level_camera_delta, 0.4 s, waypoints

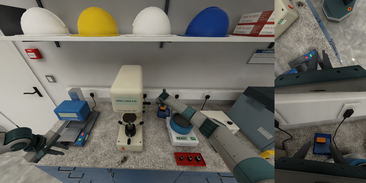R 264 652 697, 21 83 52, 93 0 -37, 80. L -451 617 259, 11 96 24, -39 26 -88, 19. Camera 1658, 0 56 83, 100 0 0

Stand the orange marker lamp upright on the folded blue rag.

R451458407499509500500 L500500500
